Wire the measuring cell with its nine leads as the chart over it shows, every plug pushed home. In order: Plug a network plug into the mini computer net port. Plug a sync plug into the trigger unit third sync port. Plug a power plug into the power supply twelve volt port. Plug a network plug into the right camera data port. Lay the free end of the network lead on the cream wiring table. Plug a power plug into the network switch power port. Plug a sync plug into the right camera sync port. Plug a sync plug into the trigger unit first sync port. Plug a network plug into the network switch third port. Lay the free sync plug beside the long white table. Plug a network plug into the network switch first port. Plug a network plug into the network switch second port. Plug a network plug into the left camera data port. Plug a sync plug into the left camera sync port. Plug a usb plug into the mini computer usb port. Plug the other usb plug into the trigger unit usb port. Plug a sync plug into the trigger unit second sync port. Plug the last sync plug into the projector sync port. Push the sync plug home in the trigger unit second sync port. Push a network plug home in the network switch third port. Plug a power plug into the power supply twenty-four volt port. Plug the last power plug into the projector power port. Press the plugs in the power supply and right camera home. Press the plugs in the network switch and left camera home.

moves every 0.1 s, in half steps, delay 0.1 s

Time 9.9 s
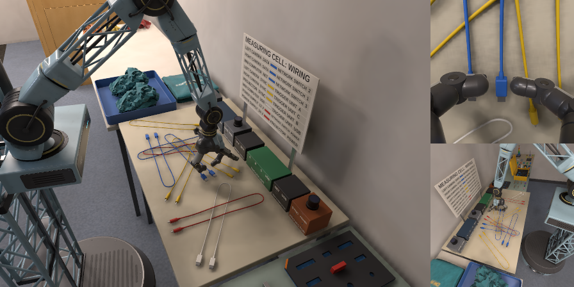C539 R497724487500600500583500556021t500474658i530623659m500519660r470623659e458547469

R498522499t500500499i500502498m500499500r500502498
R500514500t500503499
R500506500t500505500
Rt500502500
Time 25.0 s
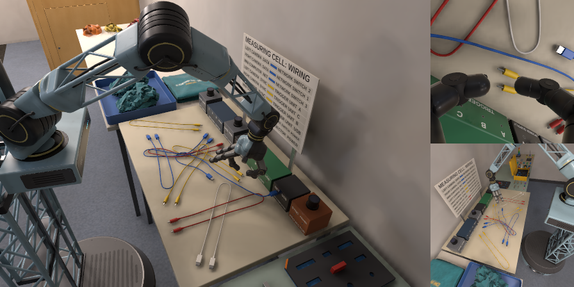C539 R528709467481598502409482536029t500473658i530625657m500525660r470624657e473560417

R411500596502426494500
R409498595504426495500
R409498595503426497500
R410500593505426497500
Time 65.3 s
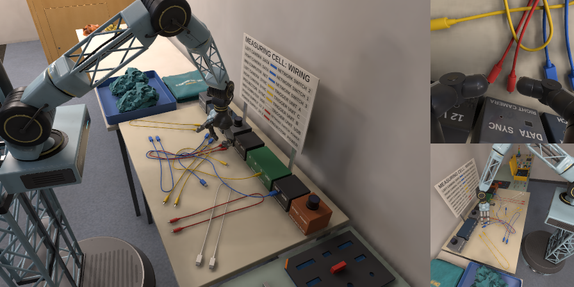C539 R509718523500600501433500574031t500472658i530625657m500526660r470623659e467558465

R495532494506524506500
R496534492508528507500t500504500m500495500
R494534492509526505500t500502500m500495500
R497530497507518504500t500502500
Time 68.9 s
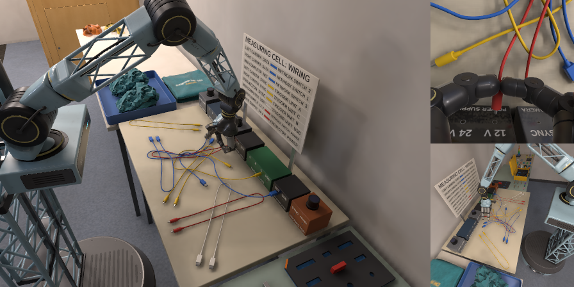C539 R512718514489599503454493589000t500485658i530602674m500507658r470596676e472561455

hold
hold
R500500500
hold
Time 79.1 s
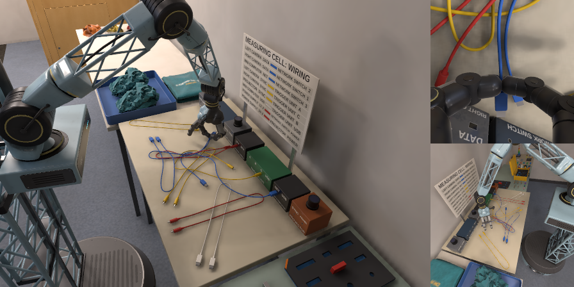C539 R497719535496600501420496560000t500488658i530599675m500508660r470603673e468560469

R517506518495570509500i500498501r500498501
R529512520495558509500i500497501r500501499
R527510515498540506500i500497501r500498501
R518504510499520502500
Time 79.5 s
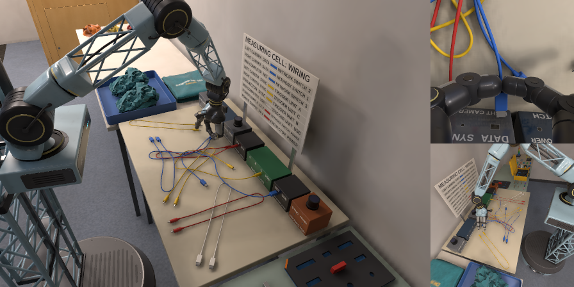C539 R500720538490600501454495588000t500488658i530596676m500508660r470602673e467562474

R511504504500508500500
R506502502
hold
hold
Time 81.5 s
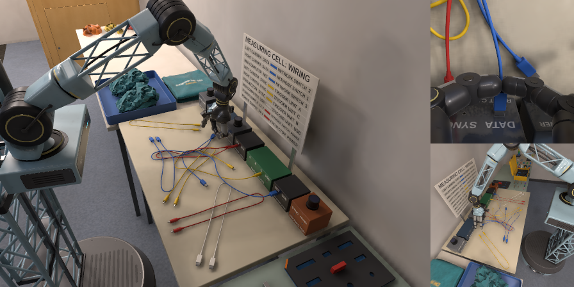C539 R506720541489599503456493590000t500488658i530594676m500508660r470601674e470567473

R508498507500492500500
R512498508501492498500
R513498506501492498500
R515498507
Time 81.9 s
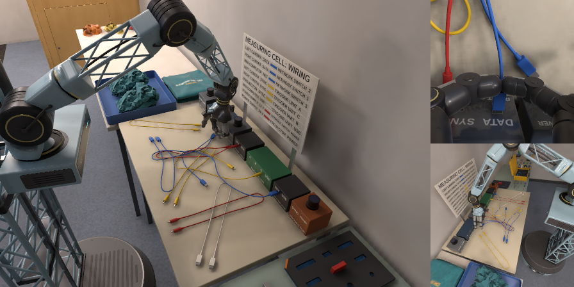C539 R506720542489599502452493588000t500488658i530594676m500508660r470601674e470568473

R516498509
R514498509
hold
hold
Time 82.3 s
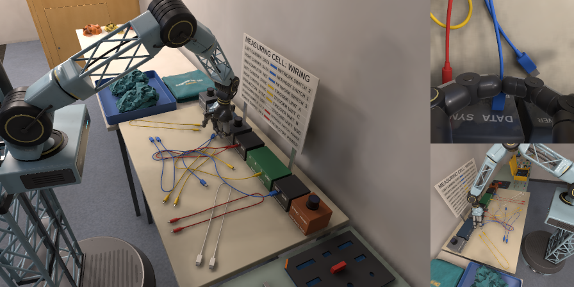C539 R508720542489599502451493587000t500487658i530594676m500508660r470601674e470569473

hold
R503498503i500503499m500490494r500501499
R500500500t500502497i500514493m500497496r500511493
R498500499t500496499i500520489m500505499r500519487
R496498499t500494500i500521487m500508500r500520486
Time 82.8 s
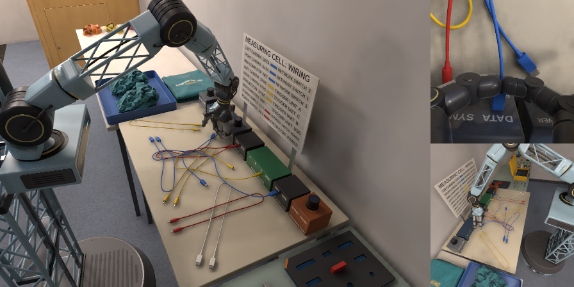C539 R507720542490599502451493587000t500487658i530602673m500508660r470606671e470568473

R496496499t500494500i500517488m500509501r500515489
R497492497i500512490m500505501r500508493
R494486494496500499500t500498500
R491478489490500493500r500502498e478474516
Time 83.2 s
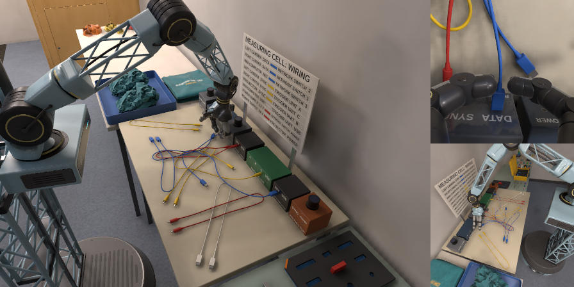C539 R507719542490599502451493587011t500481658i530622659m500516660r470623659e470567473

R496474474476502482500r500503497e460462542
R504470453462506473500t500499500m500501500r500503497e437454573
R511472438456506467500t500496500m500505500r500505496e425460592
R515478433452506466500t500492500m500508500
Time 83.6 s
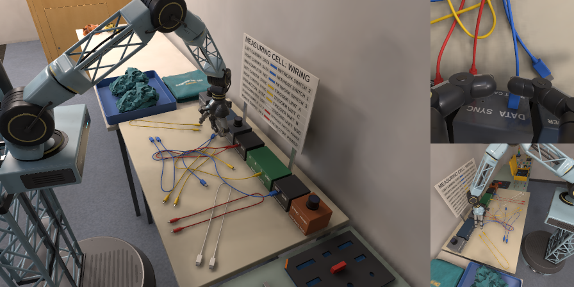C539 R507714534503599484454515587012t500481658i530624657m500517660r470620661e462560480

R517484438459504470500t500491500m500509500r500505496
R519488447467504477500r500504497
R515490461479502487500r500502498
R509494471
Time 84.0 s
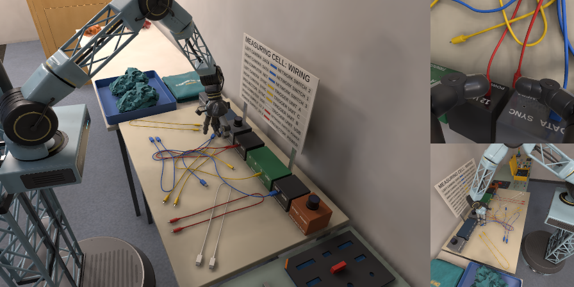C539 R511710522519590461462544581029t500473657i530624657m500525660r470625657e451557495

R505506485
R502520492
R498524499
R500520500r500502498
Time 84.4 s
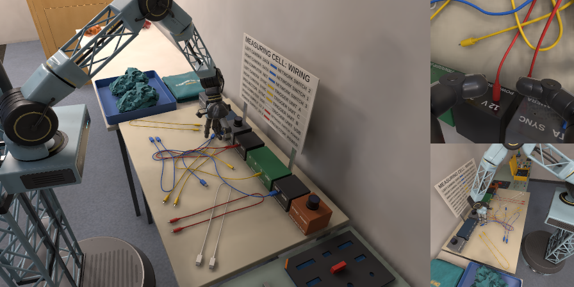C539 R512712519520589458462546580031t500472657i530624657m500526660r470623658e450558497

R501512498
R501508498
R494504500r500502497
R485502502
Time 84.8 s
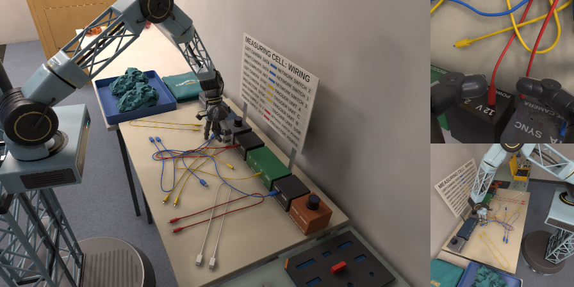C539 R511715520520589459462546580031t500471657i530624657m500526660r470623658e451560498

R473500506r500503497
R463500509r500504496
R458498508r500503497
R458498506r500503497
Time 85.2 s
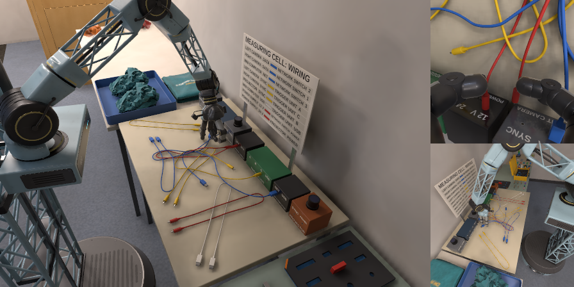C539 R506715521520589458462546580031t500471658i530624657m500526660r470622660e449559500

R458498501
R460500502r500503497
R467500498
R480498498
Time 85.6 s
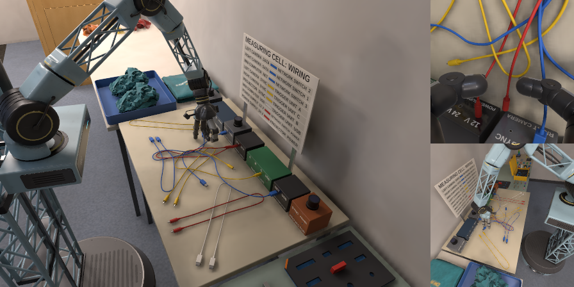C539 R497715521520589458462546580031t500471658i530624657m500526660r470620661e445556502

R490496497r500503497
R498490499r500503497
R502478501
R504464499r500503497
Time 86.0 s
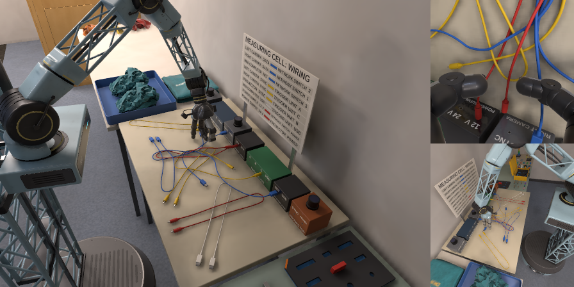C539 R496713521520589458462546580031t500471658i530624657m500526660r470618663e443555502

R503470499r500503497
R501484498
hold
hold
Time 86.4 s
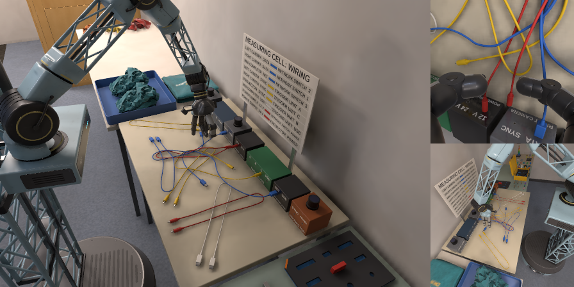C539 R496708521520589458462546580031t500471658i530624657m500526660r470616665e442551499

R498500508502494501500r500506495
R492500518504486501500
R486502531510468507500
R480502542519450512500r500505496
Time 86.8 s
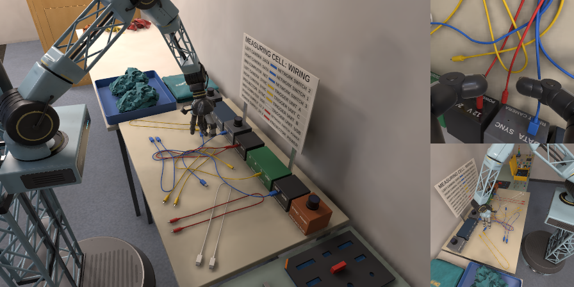C539 R495709523522590461456545578031t500471658i530624657m500526660r470618663e442551499

R482500551523436520500r500505496
R481498555524428524500r500505496
R483502555521428527500r500505496
R483506555518430529500
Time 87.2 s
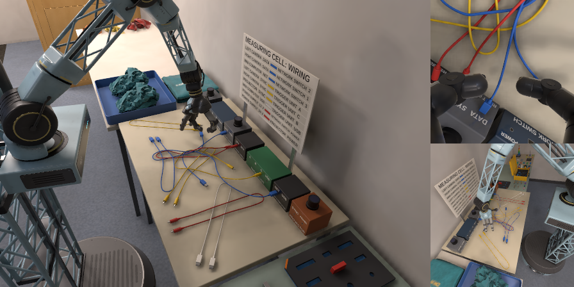C539 R491709535521597484420526555031t500471658i530624657m500526660r470622659e445546491

R484514552514434528500
R487526546511440526500
R492534533508454521500r500502498
R498536520505470516500
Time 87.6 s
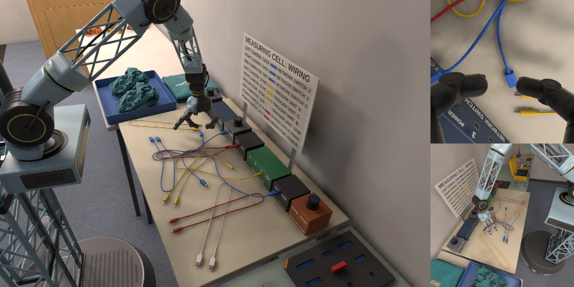C539 R487713545506600498401506515031t500471658i530624657m500526660r470623659e458553478

R500530508503484509500
R499520502
R500510500
Rr500503497
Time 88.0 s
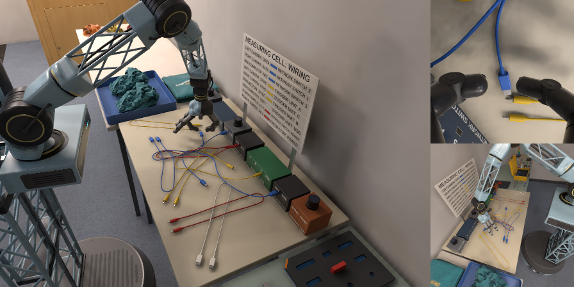C539 R487718547500600500400500505031t500471658i530624657m500526660r470623659e466561474

hold
hold
R498508499500494500500t500503500m500497500r500502498
R498516499500488500500t500505500m500495500
R500524500500480500500m500495500
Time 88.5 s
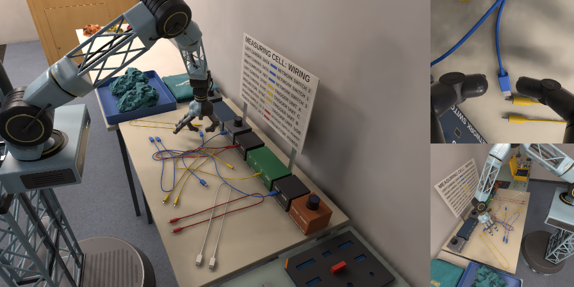C539 R487720547500600500400500503029t500472658i530624657m500525660r470622659e466562474

R502526501500474500500t500504500m500495500
R499528502500472500500t500503500m500495500
R499526502500474500500t500503500
R499524502502482501500t500503500
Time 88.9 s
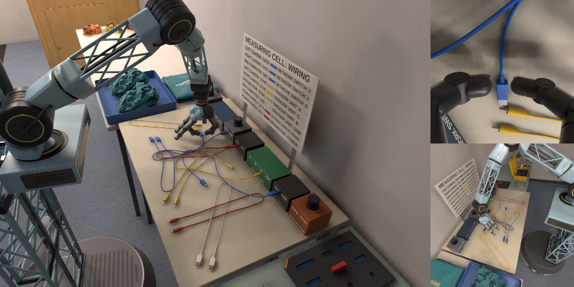C539 R487725547500600500401500485019t500477658i530624657m500519660r470622660e469567475

R500518500503490499500t500499500
R500512500t500501499i500499502m500496498r500502498
R500508500t500501500i500501500m500499500r500503497
R500506500t500501500m500499500
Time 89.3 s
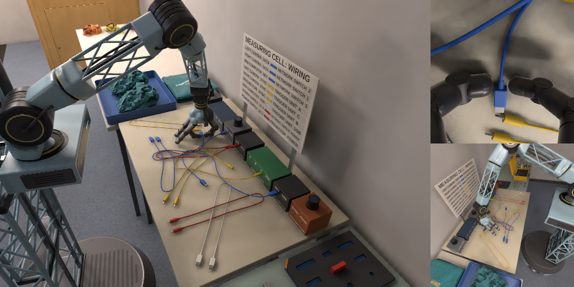C539 R487728547500600501402501478015t500478658i530624657m500516659r470621660e470570475

Rt500503499i500496503m500496498r500502498
Rt500502500i500499500m500501500r500505496
Rm500499500r500504496
Rt500504501m500497502
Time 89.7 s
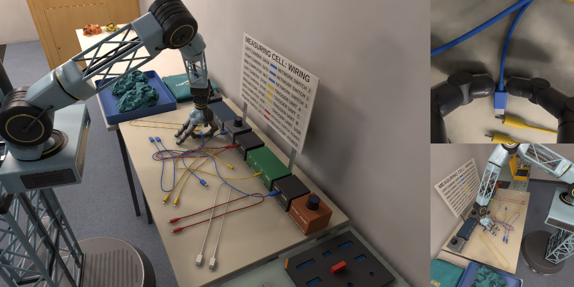C539 R487729547500600501402501478011t500480657i530620661m500515659r470622659e471570475

Rt500505500m500496501
Rt500505500m500496500
Rt500505500m500495500
Rt500504500m500495500
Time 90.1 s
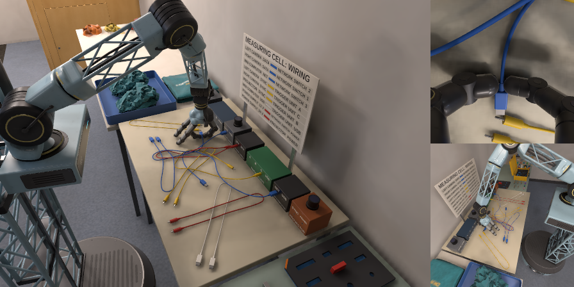C539 R487729547500600501402500479004t500484658i530620661m500511660r470624657e471570475

Rt500504500
R500496500t500501499m500497498
R500492500t500503498i500503498m500494497r500496504
R500482500i500501499r500495505
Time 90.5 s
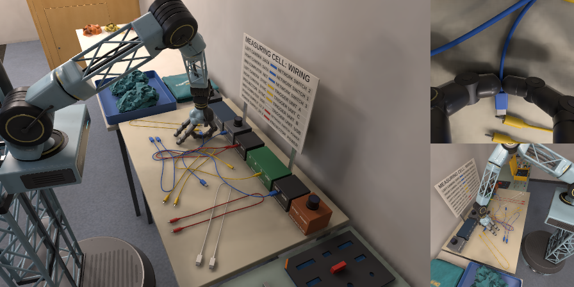C539 R487728547500600501402501479000t500486658i530620661m500509661r470625657e470570475

R501476498i500499500m500494497r500493506
R501470498i500498502
R500470500i500494504
R500480500i500492506r500494504
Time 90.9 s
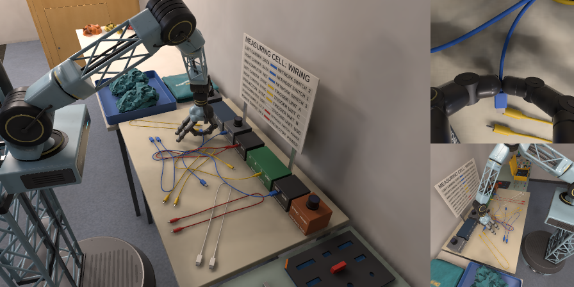C539 R487724547501600501402501478000t500486658i530619662m500509660r470617663e469567474

Rr500492506
R500500500i500492505r500492505
Ri500492505r500492505
hold
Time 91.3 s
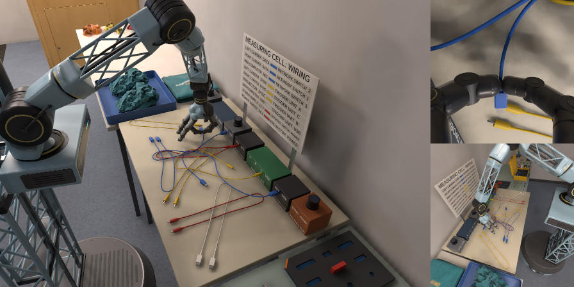C539 R487722547501600501402501479000t500486658i530610668m500509660r470609669e469565473

R490498499499496502500i500494504r500494504
R479496502499492504500
R457496503498484508500e509508492
R442498505496476511500
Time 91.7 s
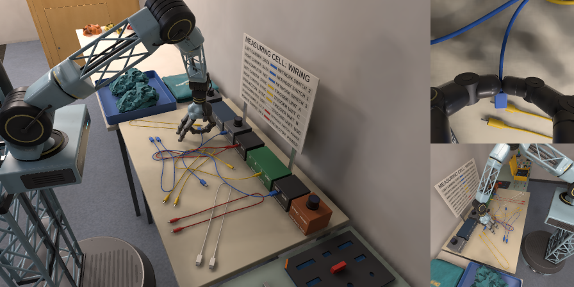C539 R484721547499600500403499475000t500486658i530603673m500509660r470603672e469565472

R432504504494470513500
R430510503494470513500i500501499r500501499
R444520503494476511500i500503498r500503498
R468530502498486508500i500505497r500504497
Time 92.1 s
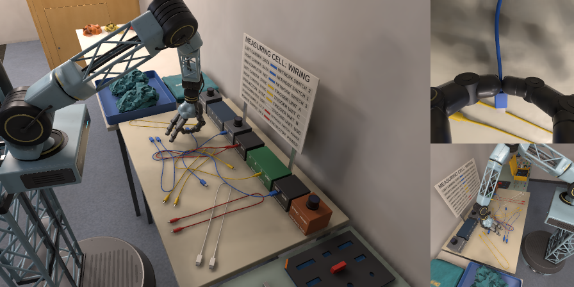C539 R470723548491599495411490456000t500486658i530603673m500509660r470603673e471568473

R487530500499494504500i500505497r500505497
R496522501
Rt500501499i500506496m500498498r500507496
Rt500497499i500512491m500504499r500512491
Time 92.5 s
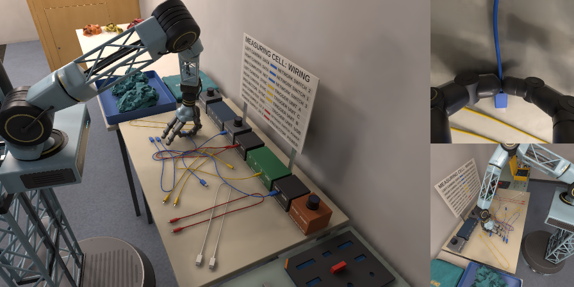C539 R467728548489599494413487452000t500486658i530608670m500509660r470608670e472573475

Rt500495500i500515489m500508500r500515489
Rt500494500i500513490m500509500r500513490
Rt500496500m500506500
Rt500498500m500503500
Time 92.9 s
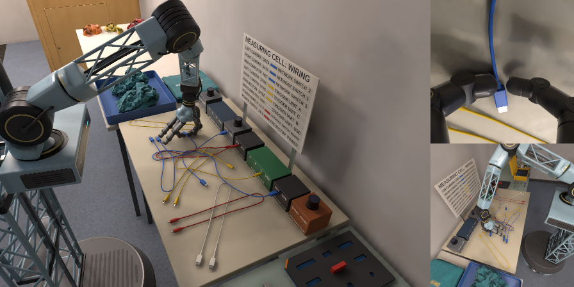C539 R467728548489599494413487453011t500482658i530623659m500516660r470624658e472573475

hold
Rt500499500m500501500
R500492500m500501500
R500482500t500498500
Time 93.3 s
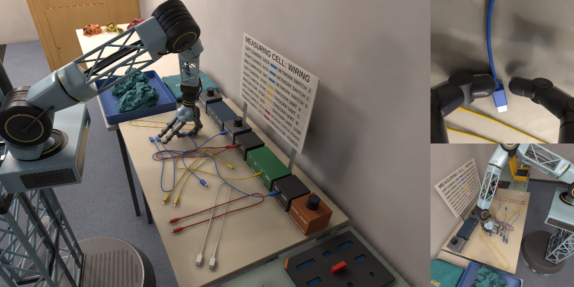C539 R467728548489599494413487453014t500481658i530624657m500518660r470625657e472573475

R498468499504500495500t500495500m500504500
R498460499506500489500t500492500m500508500
R498458499507500483500t500492500m500508500
R498466499507500485500
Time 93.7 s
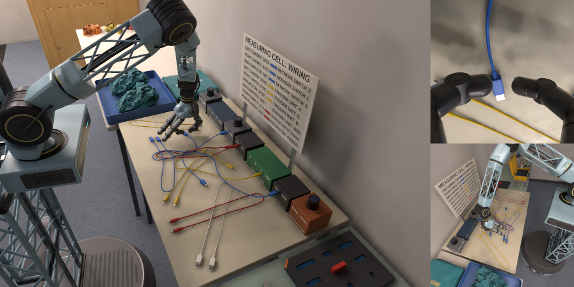C539 R467721548494600497412493452024t500475658i530624657m500523660r470625657e470567474

R498480499505500491500
hold
hold
hold
